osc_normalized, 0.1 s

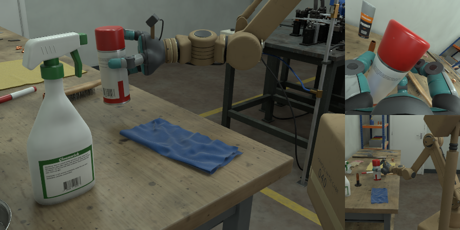R 737 23 1059, 96 27 -7, 27 -96 0, 59, tips 0 -66 119, 23 13 115, -22 13 116. Camera 529 867 1273, 7 -92 -39, -100 -9 2

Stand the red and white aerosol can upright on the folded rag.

[-0.086, 0.074, -0.005, -0.003, -0.016, 0.104, 0.35, 0.000, 0.000, 0.000, 0.000, 0.000, 0.000, 0.000, 0.000, 0.000]
